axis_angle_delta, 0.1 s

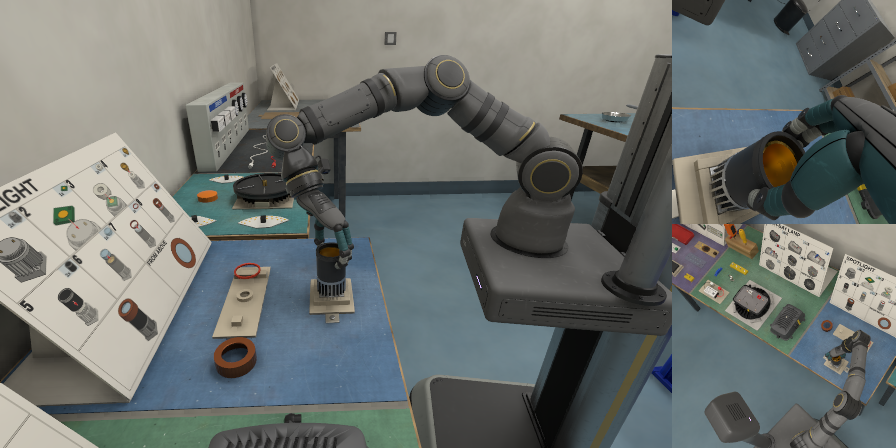R 458 184 914, 0 0 -100, -74 67 0, 45, tips 13 12 105, 18 69 105, 3 69 105. Base. Camera 377 730 1256, 12 -88 -45, -99 -13 0

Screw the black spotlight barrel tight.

position: 0.0 0.1 -0.1; rotation: -0.01 0.00 -1.00 5.0; gripper: 3.0; thumb: 0.2 2.7 -0.6; index: -0.1 -1.9 -0.3; middle: 0.0 -1.0 -0.2
base: 0.0 0.0 0.0
